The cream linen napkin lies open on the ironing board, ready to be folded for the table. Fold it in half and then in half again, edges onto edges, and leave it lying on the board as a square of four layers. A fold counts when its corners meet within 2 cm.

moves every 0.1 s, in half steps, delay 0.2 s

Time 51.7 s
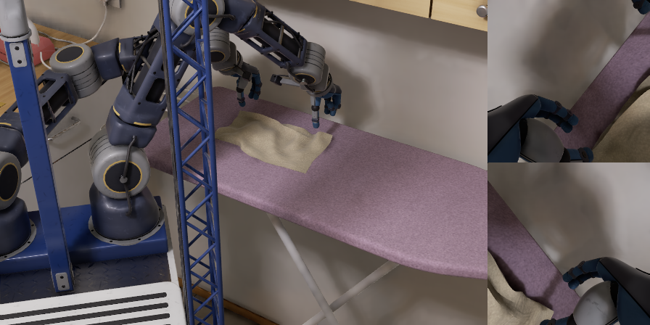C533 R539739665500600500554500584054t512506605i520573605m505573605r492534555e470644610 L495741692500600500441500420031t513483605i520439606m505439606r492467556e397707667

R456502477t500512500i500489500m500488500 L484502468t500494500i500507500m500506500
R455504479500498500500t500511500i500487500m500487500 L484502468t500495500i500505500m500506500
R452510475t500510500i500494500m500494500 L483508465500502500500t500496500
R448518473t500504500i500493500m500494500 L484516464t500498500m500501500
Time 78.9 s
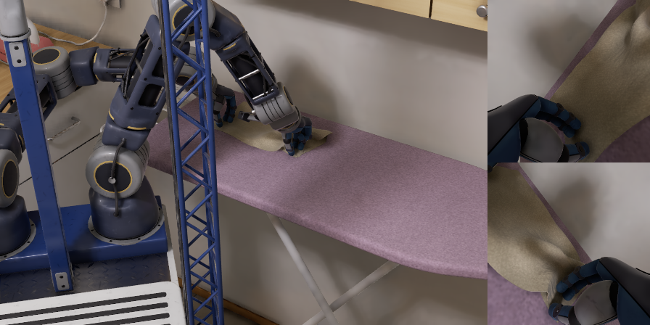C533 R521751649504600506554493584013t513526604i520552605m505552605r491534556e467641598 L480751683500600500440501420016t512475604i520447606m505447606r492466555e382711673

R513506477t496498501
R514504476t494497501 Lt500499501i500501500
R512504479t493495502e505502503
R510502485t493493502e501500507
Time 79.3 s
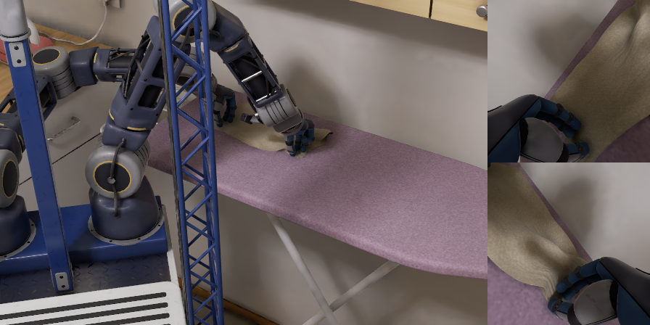C533 R523751647504600506554493584010t517530603i520552605m505552605r491534556e467641597 L480750683500600500440500420014t512475605i520447606m505448605r492466555e382711673

R505490489497500501500t492492502 Lt500500499m501501500
R501476494495500502500
R499462502495500502500t497496500 Lm501501499
R498454508494500504500t502501499
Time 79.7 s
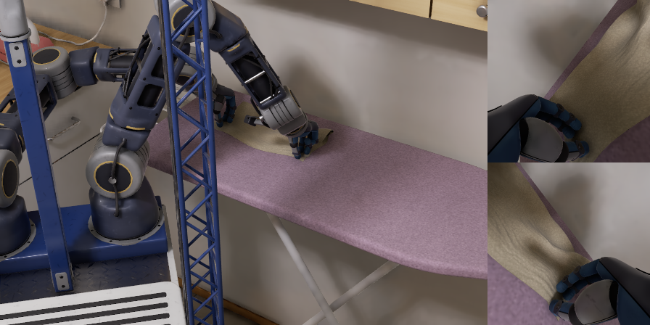C533 R525749645503600505554495584016t509524605i520552605m505553605r491534556e465640598 L480751683500600500440500420013t512474605i520448606m505448605r492466555e382711673

R498458513494500504500t503502499 Lm500499500
R500468513495500502500t503502500 Lt501499500
R500482509t502501500
Lt501498500
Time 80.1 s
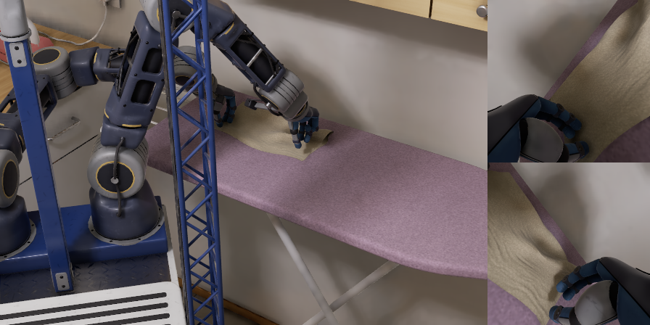C533 R525741647501600501554499584015t511525604i520552605m505553605r491534556e459638601 L480751683500600500440500420014t512475604i520448606m506449605r492466555e382711673

hold
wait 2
Rt500499500i500501500m500501500 L499502497i499499499
R500496500500504500500t500491500i500509500m500509500 L499490497
R502492505500506500500 L501474498t501504500i499493499m500493500
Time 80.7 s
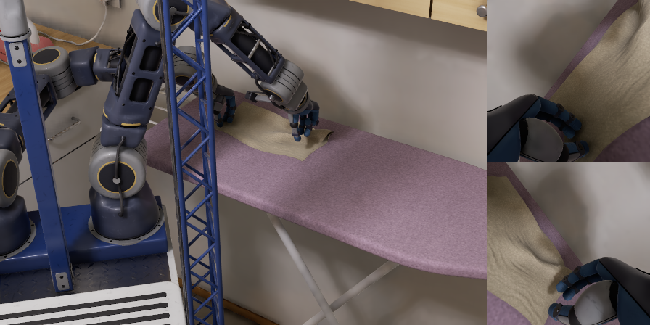C533 R525740648501600500554500584014t513526604i520553605m505553605r491534556e458638602 L480751683500600500440500420013t513474605i520448605m506448605r492466555e382711673

R503492512 L505456503500504500500t500509500i500491500m500490500
R502496519502502501500 L512448508500506500500e507480494
R503498526 L518460513i501496501m500496500e516490494
R507496532500500500500 L525480518500504500500t500503500
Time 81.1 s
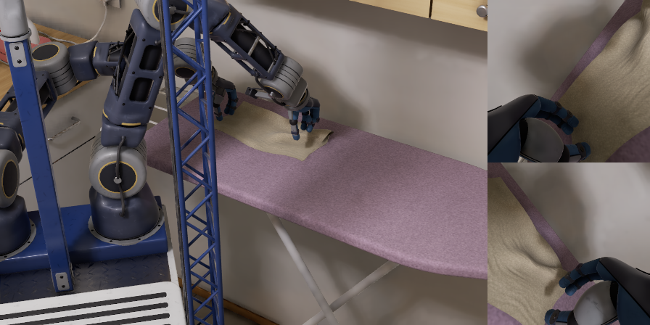C533 R525739651500600500556500583031t512517604i520561605m505561605r491534556e458638603 L481743684500600500439500421028t513480605i519440605m506439605r492466555e383707672

R510496540 L529490523
R511498547 L534492525t500501500
R514498553 L542494529
R515496561500498500500 L545496535e550510484
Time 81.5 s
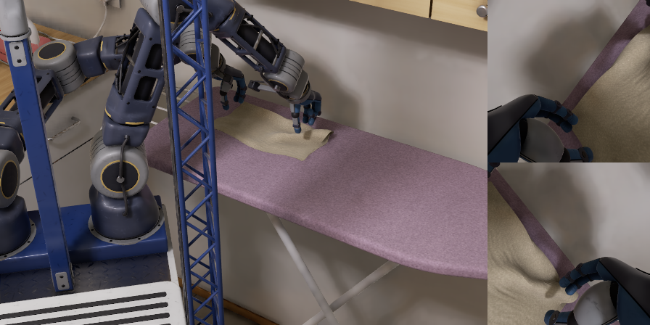C533 R527739659500600500556500583032t512517604i520561605m505561605r491534556e461639606 L487740689500600500437500422032t513483604i520438605m506439605r492466555e389706670

R517498568 L550496539
R517498568 L550498539
R511498543 L533496524503502499500
R502498514
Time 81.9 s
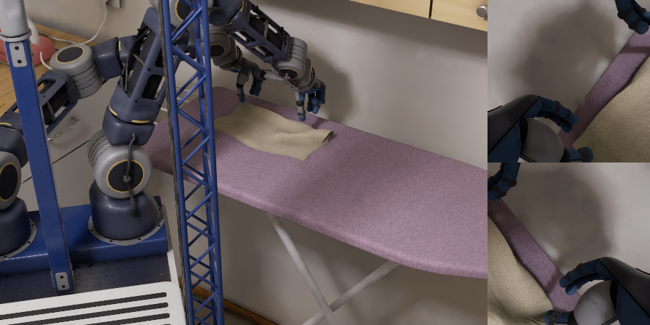C533 R531739674500600500556500583032t512517604i520561605m505561605r492534556e465642615 L498740698500600499437499422032t513483604i520438605m506439605r492466556e401707666

hold
hold
R498516499 L503514499500498500500
R496536498500502500500 L506530501500496500500
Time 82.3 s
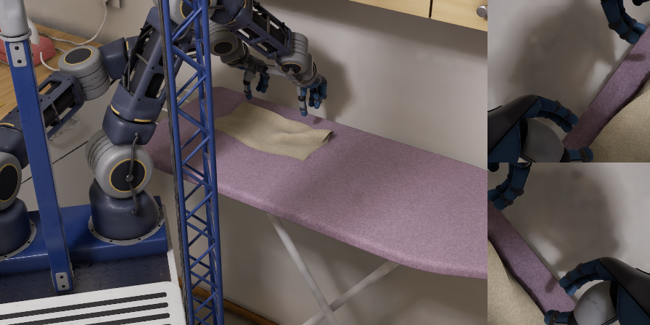C533 R531739676500600500556500583032t512517604i520561605m505561605r491534556e466643616 L499740699500600501437500423032t513483604i520438605m506439605r492466556e402707665

R496544498 L506538501
R498538499 L501536498e500526504
R498530499 L499530497
R498522499 L499522497
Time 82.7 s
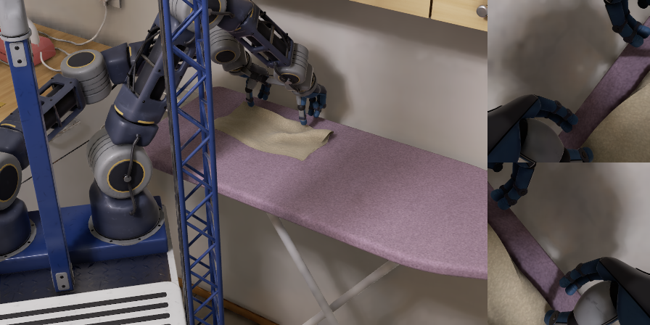C533 R531747676499600500556500583032t512517604i520561605m505561605r491534556e472646615 L500747700500600500438500422032t513483604i520438605m506439605r492466556e403711665

R499514497 L498514499
R499510497501502498500t500506500i500495500m500495500 L499510497t500495500i500506500m500505500
R497504496 L497504496
R494504495i500495500m500495500 L496504494i500506500m500505500
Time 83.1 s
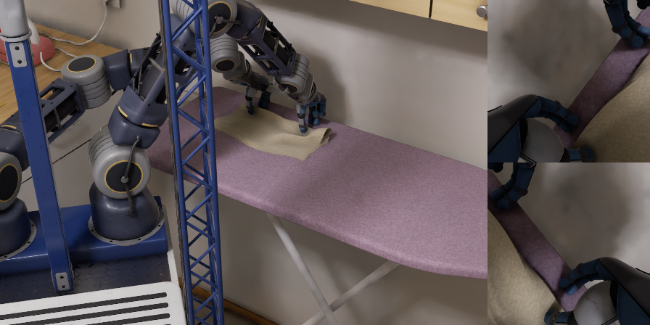C533 R531751676500600500557500582031t513517605i520560605m505560605r491534556e476648614 L500751700500600500438500422030t513483604i520439606m506440605r492466556e403713666

R495504496t500499500i500494500m500495500 L496504494t500495500i500506500m500505500
R496504494t500499500i500495500m500495500 L496504494t500495500i500506500m500505500
R496504494i500494500m500495500 L496504494t500495500i500506500m500505500
R494504493i500494500m500495500 L494504493t500495500i500506500m500505500
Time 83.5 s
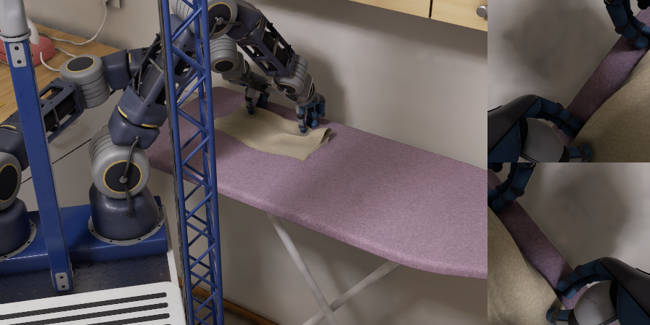C533 R531751675500600500557500582020t512521604i520553606m505554605r491534556e475647613 L500751699500600500438500422019t513478605i520448606m506446605r492466556e402713666

R494504493i500494500m500495500 L494504493t500495500i500506500m500505500
R494504493i500494500m500495500 L497504492t500495500i500507500m500505500
R493504492i500493499m500495499 L496504494t500495500i500507499m500505500
R493504492i499492499m500495500 L494504493t500494500i499507498m500505500
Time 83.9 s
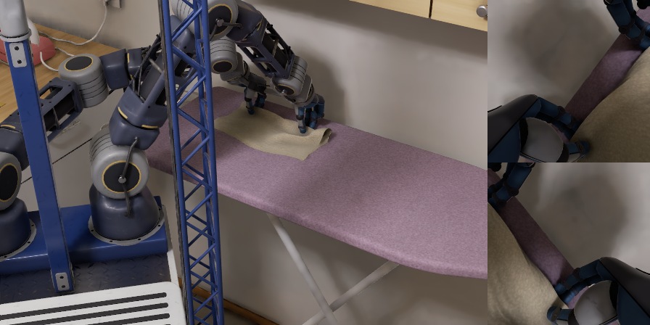C533 R530751674500600501556499583013t512521604i520547606m505547606r491534556e476647611 L499751697500600500438500422006t512473605i521455606m506453605r492466556e401713667

R494504490i499493498m500495500 L494504493t500494500m500505500
Ri500495499m500495500 L496504494t500494500m500506500
R494502493i500497499m500495500 L496506494t500498499m499507499
R495504496t501504500i499499500m500499499 L498506495499498502500t500492498m499505498
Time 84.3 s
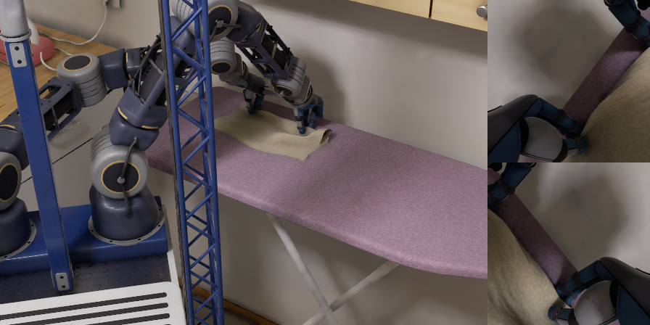C533 R529751673500600501557500582005t512523604i520540605m505541605r491534556e476647610 L498750697500600500438500422001t513470606i521458605m506455607r492466556e400712667

R498502499494500504500t501512498i498496498m500496497r500500498 L499502497495498506500t501484494i498507497m499508495r500500498
R500496500488500507500t502518495i497492497m499493496 L500496500489498510500t502477491i497510496m499510494
R501490503485500508500t502518494i497491496m499492496r500500497 L500492500486500511500t502477491i496510496m498511494r500500497
R502482501481502511500 L503484499484500515500t502477491
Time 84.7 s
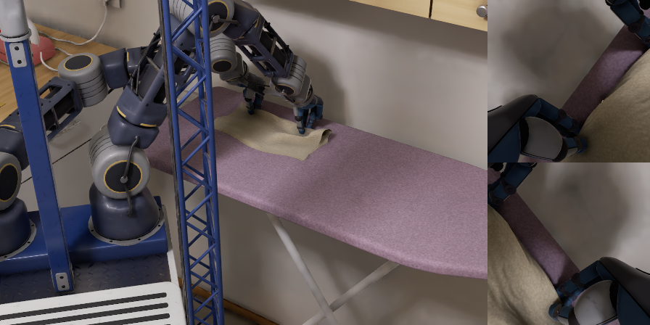C533 R529751673497600496556505583000t513527604i520540605m505539604r492534554e472646617 L498751697497600496438495422000t513470605i522458605m507457606r492466554e402712666

R503478504477502516500t502517494m500492495r500500498 L504478502480500519500r500500498
R502484501481500511500i496491496m501491495r500500498 L503484499484500515500i497510495r500500498
R499492497r500500498 Lr500500498
R499496497496502498500t502517494r500500498 L499496497r500500498
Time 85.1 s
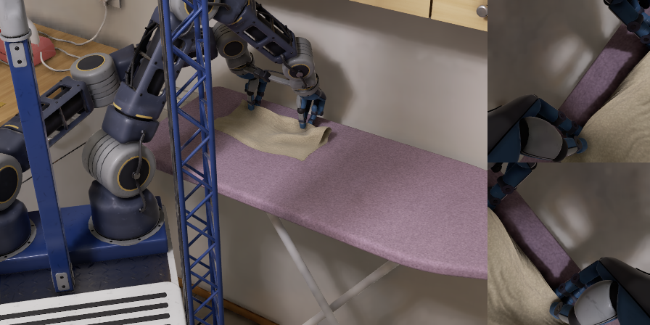C533 R529748674487598483554521581000t513528604i520540605m505539605r492534552e467647628 L499748697487598483439478424000t512470605i519459605m507458606r492466551e411709660

Ri498490495r500500498 Lr500500498
R498498499r500501498 Lt502477491r500500498
Rr500501498 L499498497502498501500r500499498
Rt502518494i495492496
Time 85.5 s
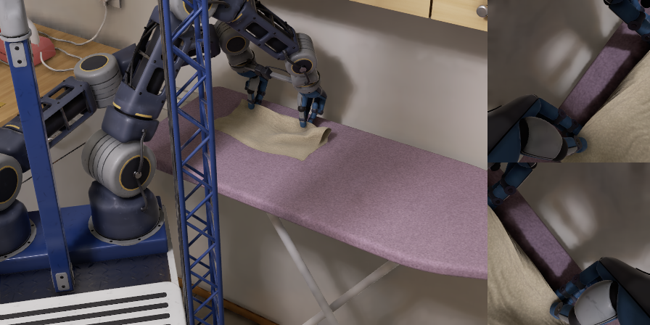C533 R529747674487598482555522581000t513527604i521538604m504539605r492534549e466647629 L498747697486597482439477424000t513469605i520458605m507457606r492466549e412709660

Rm500490494r500501499
Ri496491496r500501499 Lr500499499
hold
hold
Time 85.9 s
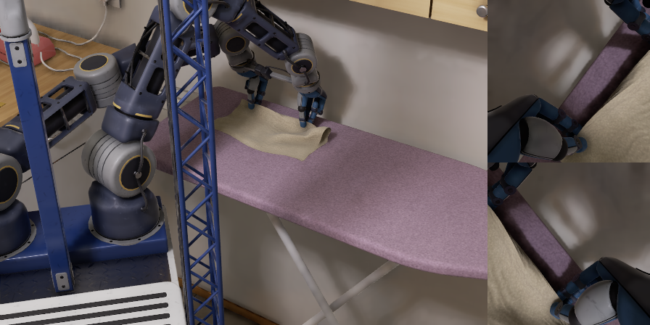C533 R529747674487597482555522581000t512528604i515540604m504538605r491536547e466647629 L498747697487597482439478424000t513469605i520458605m507457606r492464547e411709660

hold
R494484493 L494484493502500501500
R488466488500502496500t503519493i501490495 L491466487t502476490i497512495
R479448479503502495500 L479446479505500498500m497512493e473476514
R470438470505502494500 L472436471508500497500e460474519
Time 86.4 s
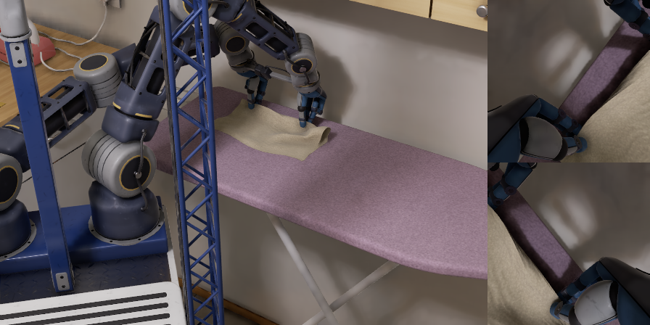C533 R528744673487598483555521581000t512528604i516539604m505538605r491536547e464646627 L498744696487598482439478424000t513469605i520458605m507457606r492464547e410707661

R465442466505504494500i496491496m499490494 L467440467508500497500t502475490
R465452466505502494500t502520493m499489494 L467452467506500496500
R467458467505502494500 L469458467506502496500
R467458467505504494500 L467456467508502497500
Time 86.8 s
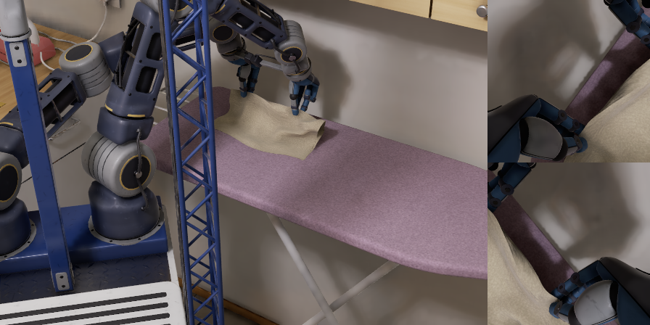C533 R523734667490599487557517581000t513527604i521538604m505539605r491536547e454639618 L492734691490599486438483424000t513469605i522459605m503457606r492464547e400702665

R464460465505504494500t502521492 L466458464508500497500e460478510
R461464461505504494500 L465462461506500496500m501509495e458482509
R461466461505504494500 L463464460509502495500e459478507
R460464459505504494500 L462462460509502495500e457480506
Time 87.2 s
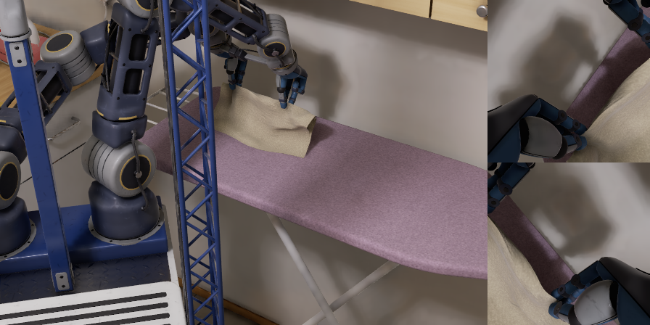C533 R516725661493599492558510581000t513527604i521537604m505538606r491536547e443634607 L485725684494599491436489424000t514467605i522460605m503460605r492464547e390698668

R455462454506504492500 L455460454509502495500
R451464450506504492500 L452462453509502495500
R461472461505504494500 L463472462509500495500
R476484475 L476482475
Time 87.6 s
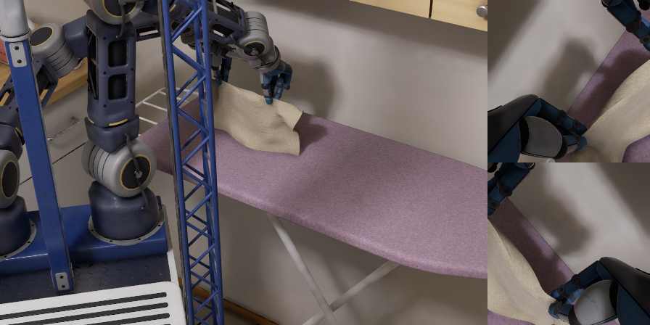C533 R506717652498600498560503580000t513527604i521537604m505538606r491536547e429633594 L476717676498600497434496425000t514467605i522460605m503460605r492464547e380693669

R488492488501502498500 L491492487504500502500
hold
L501500498502498501500
L501500498
